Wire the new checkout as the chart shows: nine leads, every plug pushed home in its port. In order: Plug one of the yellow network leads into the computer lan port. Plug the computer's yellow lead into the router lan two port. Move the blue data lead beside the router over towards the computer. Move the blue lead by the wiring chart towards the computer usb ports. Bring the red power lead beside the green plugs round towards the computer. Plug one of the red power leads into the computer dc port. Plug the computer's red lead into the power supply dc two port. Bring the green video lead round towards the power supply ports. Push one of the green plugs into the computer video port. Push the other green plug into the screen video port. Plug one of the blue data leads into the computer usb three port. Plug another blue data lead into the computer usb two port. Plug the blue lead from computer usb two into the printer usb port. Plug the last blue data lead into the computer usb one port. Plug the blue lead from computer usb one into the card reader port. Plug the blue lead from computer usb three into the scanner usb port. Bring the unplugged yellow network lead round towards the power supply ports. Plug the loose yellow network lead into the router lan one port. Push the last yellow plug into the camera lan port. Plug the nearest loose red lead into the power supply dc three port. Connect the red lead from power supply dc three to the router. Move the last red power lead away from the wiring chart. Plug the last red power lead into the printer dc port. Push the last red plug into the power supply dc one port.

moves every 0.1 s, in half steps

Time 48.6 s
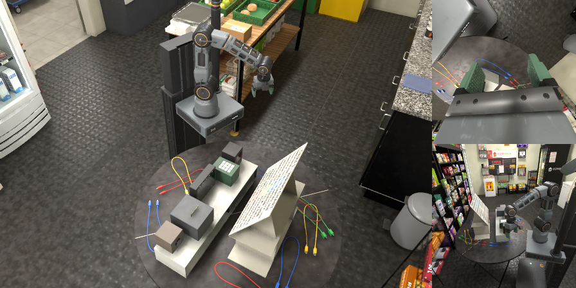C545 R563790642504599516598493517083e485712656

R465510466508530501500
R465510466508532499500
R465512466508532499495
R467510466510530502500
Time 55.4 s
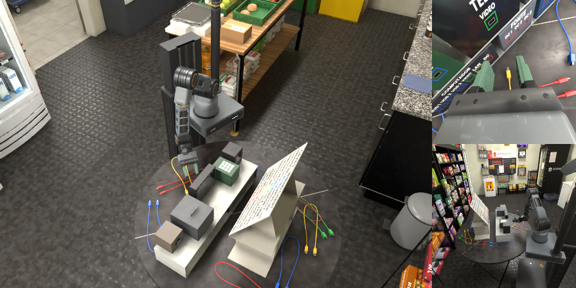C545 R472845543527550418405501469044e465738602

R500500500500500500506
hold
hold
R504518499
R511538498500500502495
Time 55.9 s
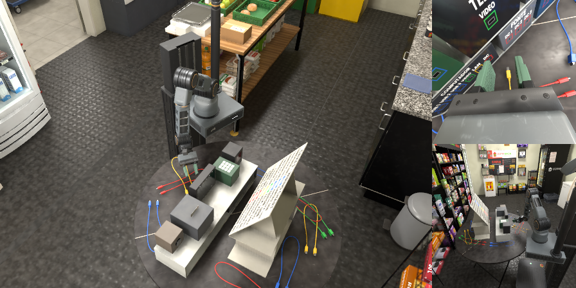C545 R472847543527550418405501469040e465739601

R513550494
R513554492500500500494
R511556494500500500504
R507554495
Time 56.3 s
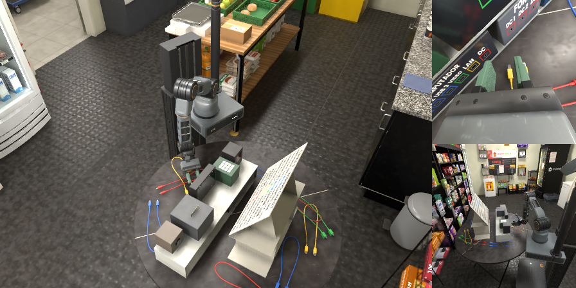C545 R475859541527550418405500469034e465750593

R503546496
R502536498
R502526500
R500518502
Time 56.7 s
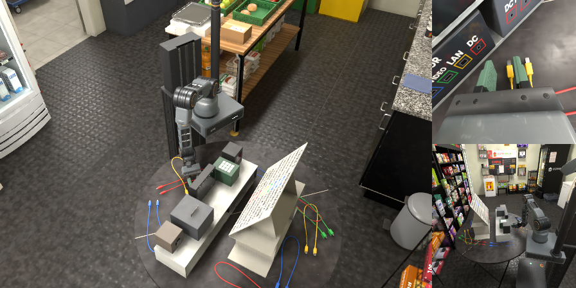C545 R475867541527550418405500469034e464758588

R498510502
hold
hold
hold
R504498501
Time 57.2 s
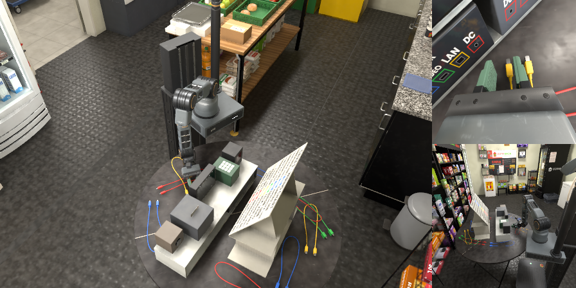C545 R475868541527550418405500469034e464759588

R508496501
R510494502
R510496504
R510496504
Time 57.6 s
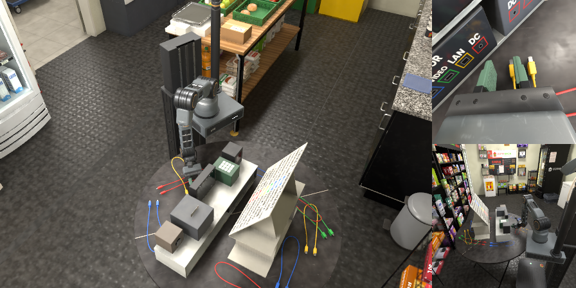C545 R477867541527550418405500469034e465758588

R510496502
R510496502
R508494503
R504496503
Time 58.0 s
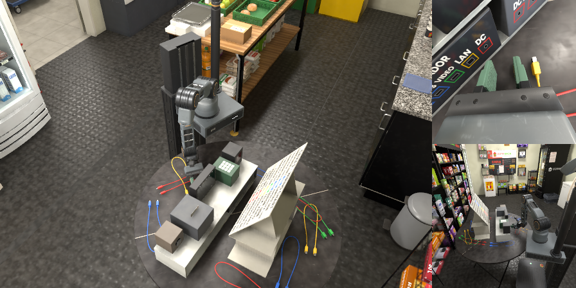C545 R479866542527550418405500469034e467757588

hold
hold
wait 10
R494500497
R489500494
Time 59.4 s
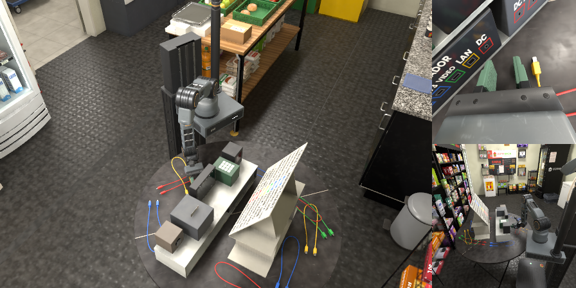C545 R479866542527550418405500469034e467757588

R487500494
R489502494
R489506494
R489510494
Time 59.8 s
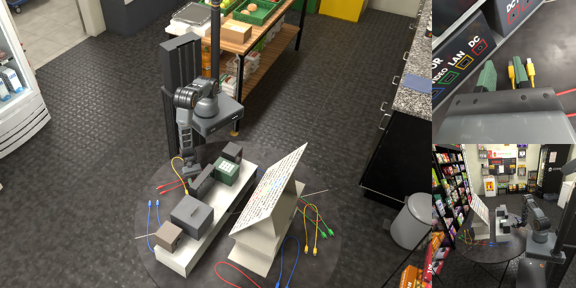C545 R476867540527550418405500469034e465757588

R492512497
R498514500
R504510501
R508506501
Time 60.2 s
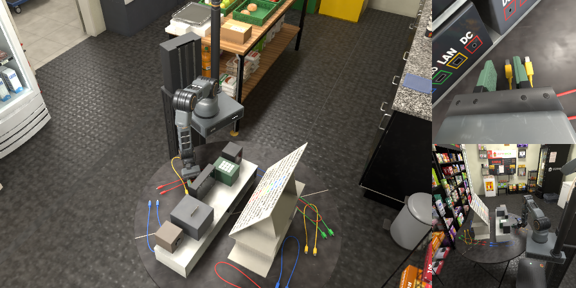C545 R475869540527550418405500469034e464760587

R512502504
R513498506
R514494504
R514492504
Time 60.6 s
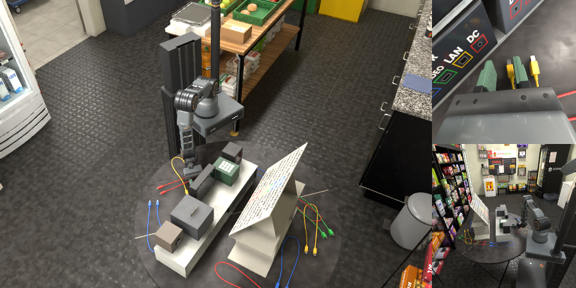C545 R478869541527550418405500469034e466760587

R514494504
R514496504
hold
hold
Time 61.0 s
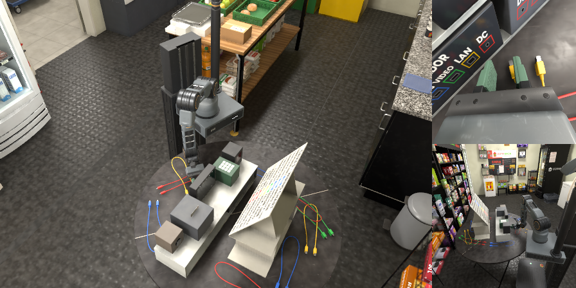C545 R480868542527550418405500469034e468759587

R500500500
hold
hold
R494500499500494500503
R486498498500488500496
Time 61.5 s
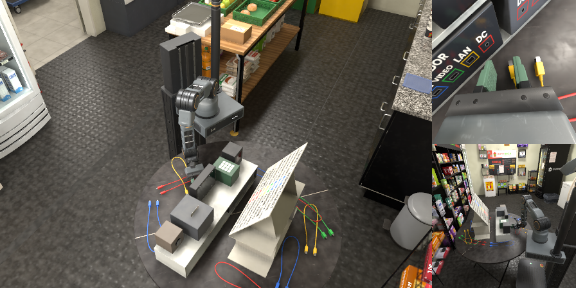C545 R480868541530550418406500466034e467759587

R482498499500486500500
R484500501500486500491
R488508500500490500500
R492514499500494500493
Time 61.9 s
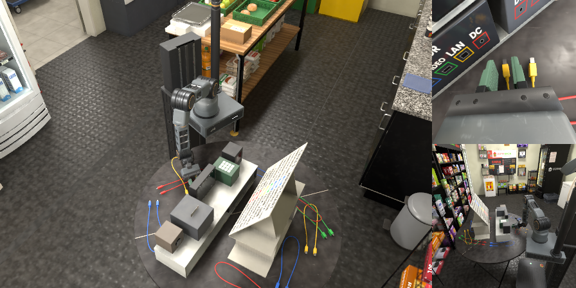C545 R476869541537550421409500458027e462760588

R496514501
R500512502
R500510500
R500508500
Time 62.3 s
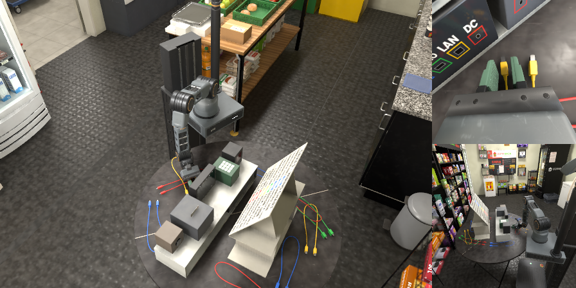C545 R476872541537550422410500457027e460762588

hold
R500502500
hold
hold
R500500500500500500473
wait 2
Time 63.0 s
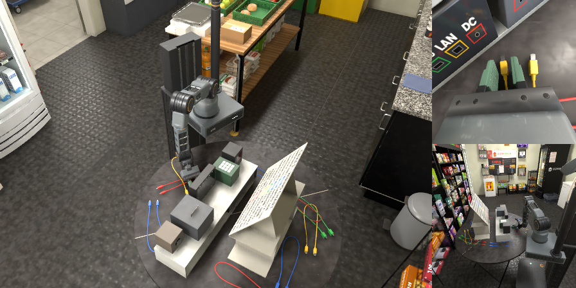C545 R476872541537550422410500457027e460763587

hold
hold
hold
hold
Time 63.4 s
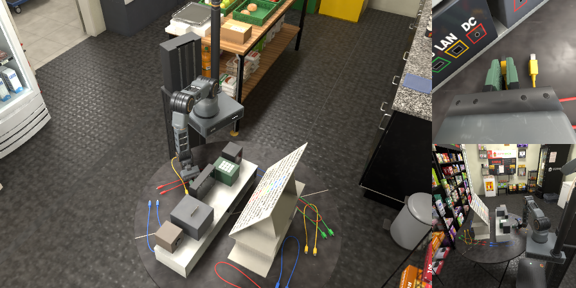C545 R476872541537550422410500457012e460763587

hold
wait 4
R502486502509496493500
R503474505516494488500
R505470509523494485500
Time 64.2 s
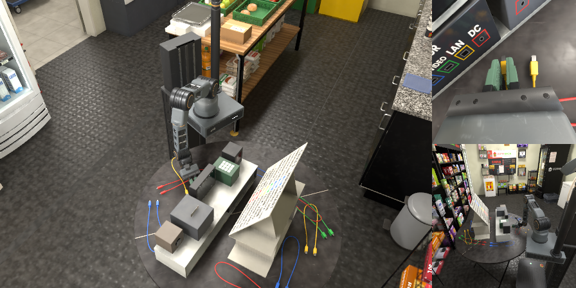C545 R477869542542554427411509455012e460759589

R507472509525494482500
R504484511525496482500
R502496512527498482500
R502502511528498480500
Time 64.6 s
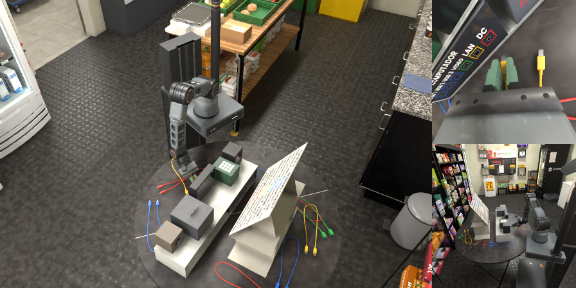C545 R478866545552560440415531457012e460753593

R502506511527498482500
R502506512527500482500
R502504511527500482500
R502502511527498482500
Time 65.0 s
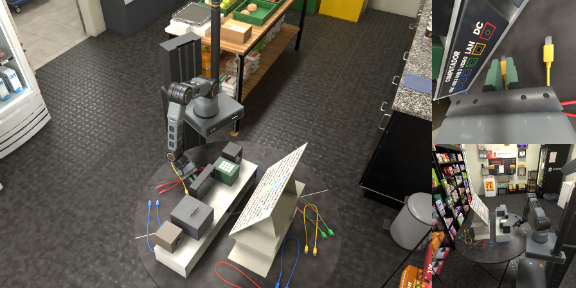C545 R478867547562563453421550465012e458754593

R502500511526498480500
R502502512526500480500
R502502512527500482500
R503506509527500484500
